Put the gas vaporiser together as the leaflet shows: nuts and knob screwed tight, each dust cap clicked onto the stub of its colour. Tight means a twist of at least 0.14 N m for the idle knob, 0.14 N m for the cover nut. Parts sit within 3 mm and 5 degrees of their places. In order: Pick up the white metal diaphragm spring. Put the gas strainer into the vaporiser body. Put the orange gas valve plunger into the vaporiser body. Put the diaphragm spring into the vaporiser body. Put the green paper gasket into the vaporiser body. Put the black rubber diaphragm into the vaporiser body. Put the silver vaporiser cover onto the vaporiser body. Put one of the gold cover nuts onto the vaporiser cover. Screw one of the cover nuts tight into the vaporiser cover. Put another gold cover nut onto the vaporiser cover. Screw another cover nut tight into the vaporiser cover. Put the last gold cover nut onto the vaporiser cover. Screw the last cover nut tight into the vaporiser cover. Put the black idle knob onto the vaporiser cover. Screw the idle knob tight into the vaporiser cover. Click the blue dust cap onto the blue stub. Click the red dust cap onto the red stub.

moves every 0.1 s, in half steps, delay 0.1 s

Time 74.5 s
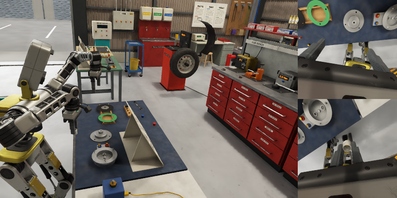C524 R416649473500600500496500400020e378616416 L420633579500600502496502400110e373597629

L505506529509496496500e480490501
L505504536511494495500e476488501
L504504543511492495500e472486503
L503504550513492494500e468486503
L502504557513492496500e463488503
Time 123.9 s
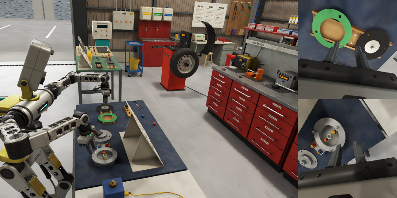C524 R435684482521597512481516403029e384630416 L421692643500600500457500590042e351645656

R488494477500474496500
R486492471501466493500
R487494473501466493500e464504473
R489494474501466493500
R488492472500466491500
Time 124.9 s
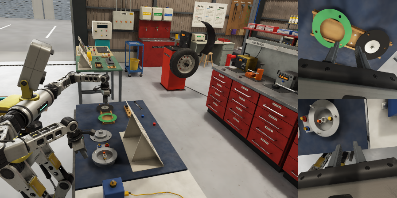C524 R429681469522594524538515409029e368634404 L421692643500600500457500590042e351645656

R486490471499468494500
R487492478499468494500
R492494484500476496500e485522492
R495498489501488497500e496528497
Re500516500
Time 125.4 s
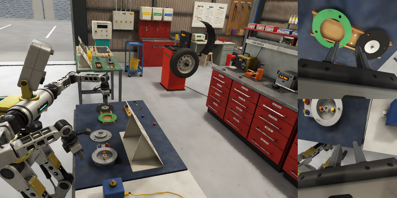C524 R426679463521593530561512422029e360639400 L421692643500600500456500590042e351645656

hold
hold
L500502500
R500500500 L502514499
L502528499
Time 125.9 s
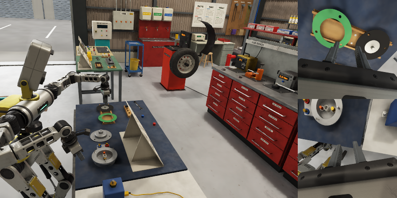C524 R426679463521593530561512422029e360641400 L421692643500600500457500590042e351645656

L502542499
L500550500
L501556502
L502558504
L503548501
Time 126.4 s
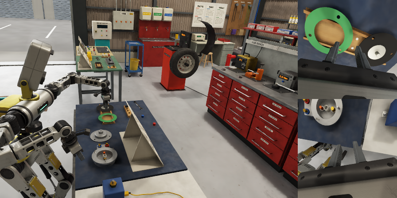C524 R426679463521593530561512422029e360641400 L422705643500600500457500590042e351646656

L502534499
L500516500
hold
hold
hold
L500502500500500500496
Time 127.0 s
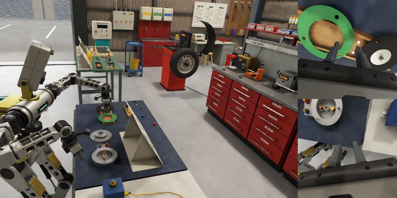C524 R426679463521593530561512422029e360641400 L422711644500600500457500590042e352646656

L501504502
L499508503
L498512501
L498512501
L499512503
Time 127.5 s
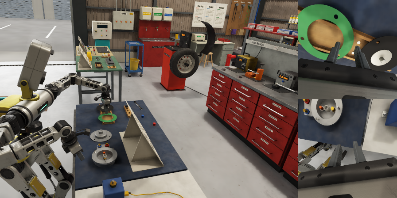C524 R426679463521593530561512422029e360641400 L422712644500600500457500590038e352647656

L499512503
L498512501
L498510501
L500510500
L501510502
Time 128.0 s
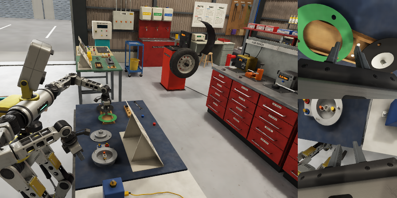C524 R426679463521593530561512422029e360641400 L421716644500600500457500590038e352647656

L503508501
L500504500
hold
hold
hold
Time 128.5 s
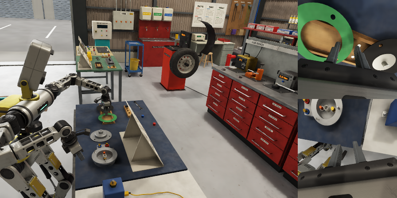C524 R426679463521593530561512422029e360641400 L422717644500600500457500590038e352647656

L500500500500500500496
hold
L500500500500500500496
L500500500500500500496
L500500500500500500496
L500500500500500500496
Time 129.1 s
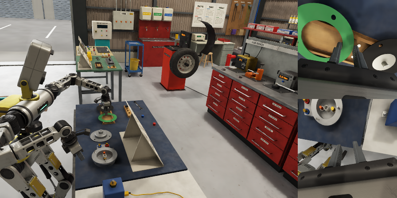C524 R426679463521593530561512422029e360641400 L422717644500600500457500590030e352647656

L500500500500500500496
L500500500500500500496
hold
L500500500500500500496
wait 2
L502490499
L502480499
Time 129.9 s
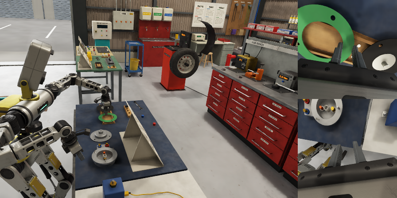C524 R426679463521593530561512422029e360641400 L421717644500600500457500590025e352647656

L502468499
L498458501
L498452501
L499452498
L501462497
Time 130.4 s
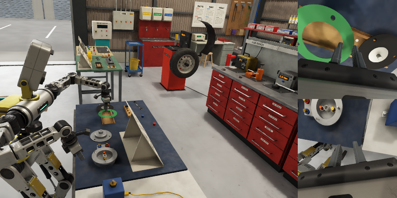C524 R426679463521593530561512422029e360641400 L421707644500600500457500590025e351646656

L502472499
L500486500
hold
hold
L504498485500502500500
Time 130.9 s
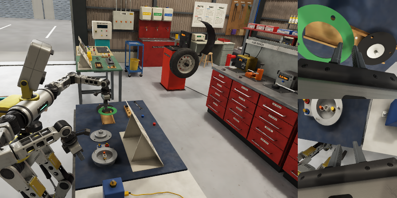C524 R426679463521593530561512422029e360641400 L422702644500600500457500590025e351645656

L506498468
L512496447500504500500
L514494435500506500500
L514492426500508500500
L511492423498508501500
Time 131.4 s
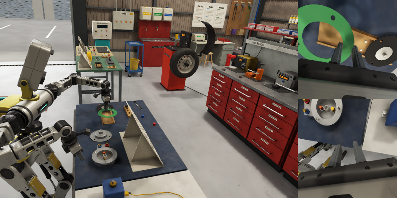C524 R426679463521593530561512422029e360641400 L424701632500600500460500592025e355647655

L511494423498506501500
L512494422500506500500e546504488
L516492420500508500500e550506484
L517490422499508498500
L515492423498506501500
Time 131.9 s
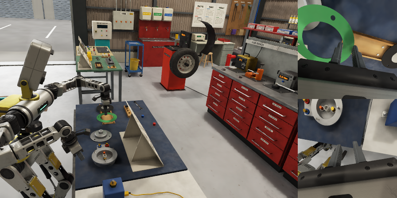C524 R426679463521593530561512422029e360640400 L428699611500600500466500594025e367650652

L513488424500506500500
L513490424500506500500
L513492424500508500500
L515494423498508501500
L516496420497506499500
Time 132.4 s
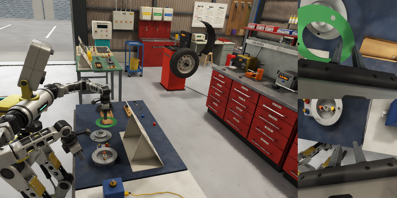C524 R426679463521593530561512422029e360640400 L431696590500600500472500596025e382653644

L517496422499506498500
L518498424500508500500e556500447
L514500426500508500500
L512500427500508500500
L513502424500508500500
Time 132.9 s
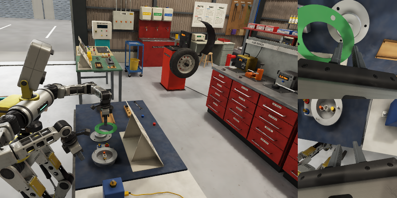C524 R426679463521593530561512422029e360641400 L435696570500600500479500598025e397655631

L519504421499508498500
L519508421499508498500
L515508423500508500500
L512506422500508500500
L512504422499508498500
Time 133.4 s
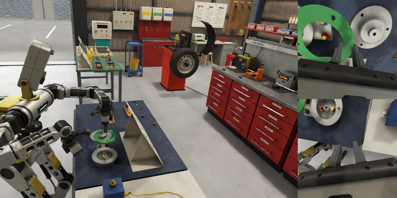C524 R426679463521593530561512422029e360640400 L440697549499600501486499599025e408656614

L515502423499508498500
L516502425500510500500
L517504427500508500500
L515504428499508498500
L512502440499506498500e509490442
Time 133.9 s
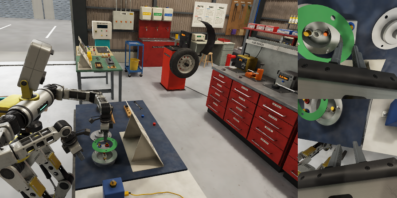C524 R426679463521593530561512422029e360640400 L444698528500600501494499600025e415656594

L509500455499504498500e505488457
L505500475
hold
L500500500498500501500
hold
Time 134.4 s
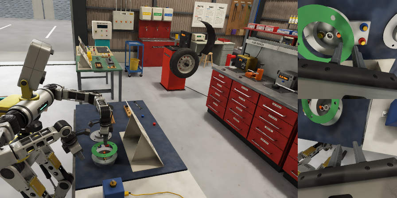C524 R426679463521593530561512422029e360640400 L445699520501600500497500600025e416654585

hold
L499506503
L499512503
L499520503
L498526501
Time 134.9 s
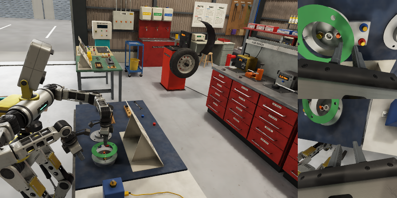C524 R426679463521593530561512422029e360640400 L445700520500600500497500600025e416655585

L498522501
L497514499
hold
hold
L500500500
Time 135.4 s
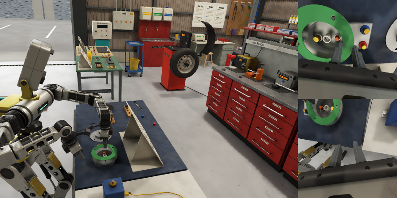C524 R426679463521593530561512422029e360640400 L445704520500600500497500600025e415657586

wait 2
L502502499
hold
L503502501
L503504501
hold
L500504500
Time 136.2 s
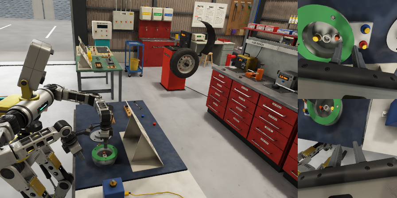C524 R426679463521593530561512422029e360640400 L445705521500600500497500600025e415657586

L500504500
L501504502
L501504502
L500504500
L500504500
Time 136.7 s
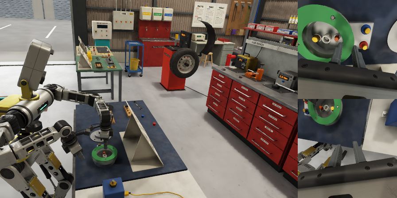C524 R426679463521593530561512422029e360640400 L445706521500600500497500600025e415658586

L500504500
L500504500
L500504500
L500504500
L500506500
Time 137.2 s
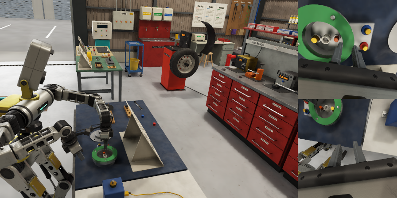C524 R426679463521593530561512422029e360640400 L445707521500600500497500600025e415658586

hold
L499504498
L499504498
hold
L500502500
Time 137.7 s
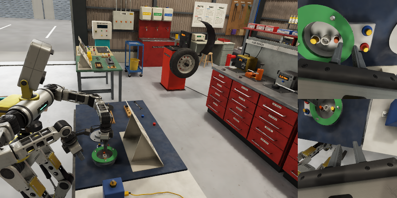C524 R426679463521593530561512422029e360640400 L445709520500600500497500600025e415659585

hold
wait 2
L503500501500500500515
L502500499500500500508
L500500500
hold
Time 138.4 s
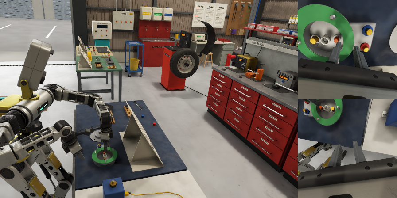C524 R426679463521593530561512422029e360640400 L445709520500600500497500600033e415659585

L500494500
L502484499
L502468499
L501452502
L501450502
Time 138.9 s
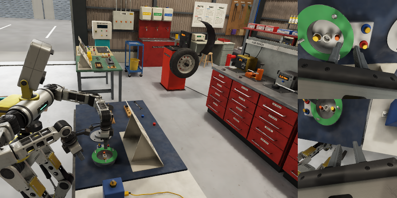C524 R426679463521593530561512422029e360640400 L446704520500600500497500600033e415658585

L501460502
L500474500
hold
hold
hold
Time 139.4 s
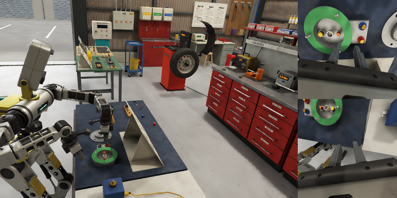C524 R426679463521593530561512422029e360640400 L446696521500600500497500600033e416653585

L496500518500496500500
L491498540500490500500
L486494565500482500500
L483492582501476502500e487498581
L484492589501474502500
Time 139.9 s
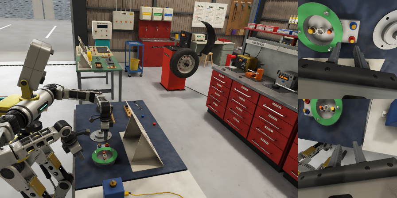C524 R426679463521593531561512422029e360640400 L443695531500600500487500599033e415654593

L486494588500474500500e477488583
L484496589500474500500e471484584
L482494589500474500500e466484580
L483492587501474502500
L485490586501474502500
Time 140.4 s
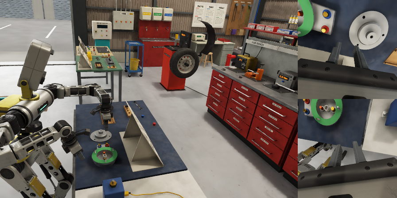C524 R426679463521593531561512422029e360640400 L439694555501600500463500593033e408651616

L484492584501474502500
L484494584500474500500
L488496587500474500500
L487498589500474500500
L481502588501474502500
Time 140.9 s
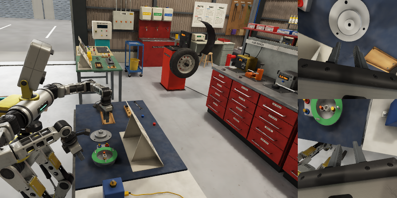C524 R426679463521593531561512422029e360640400 L435692578500600500442501581033e395651634

L477504588501474502500
L480502589500474500500
L481500588500474500500
L482500589500474500500
L480502590502474499500
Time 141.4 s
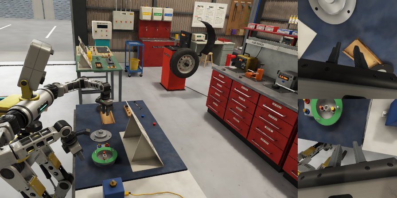C524 R426679463521593531561512422029e360640400 L430692602500600499424501565033e378650647

L482502589503474501500
L483502587501474502500
L481500588500474500500
L477500588500474500500
L478502589500474500500
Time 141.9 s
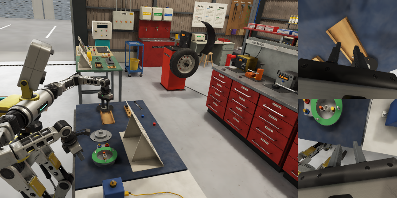C524 R426679463521593531561512422029e360640400 L425693626500600500410500544033e361647654

L480506590500472500500
L480508589502472499500
L479506587502474499500
L482504589500474500500
L485506590500474500500
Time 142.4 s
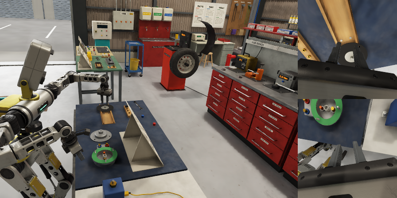C524 R426679463521593530561512422029e360640400 L419694650501600500402501520033e348644656

L485508586501474502500
L484510580503474501500
L486522565502480499500
L489536550502486499500
L494544528500492500500
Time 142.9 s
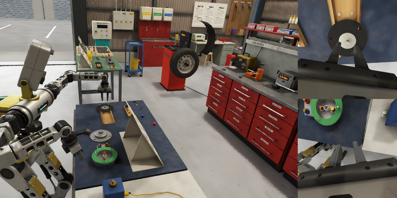C524 R426679463521593530561512422029e360640400 L415698670500600500400500499033e345643656

L497542508
L500526500
hold
L500500500
hold
L500500500500500500496
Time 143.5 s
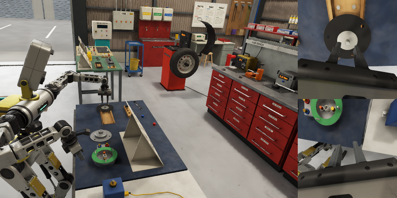C524 R426679463521593530561512422029e360640400 L415705673500600500400500496033e345643656

L501504502
L499506503500500500497
L499510503
L501510502
L500512500
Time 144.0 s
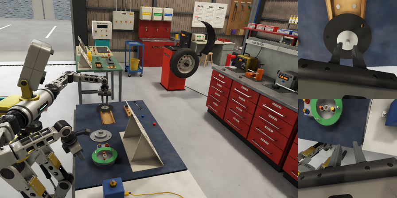C524 R426679463521593530561512422029e360640400 L415706673500600500400500496026e345643656

L500512500
L500510500
L501510502
L501512502
L500512500
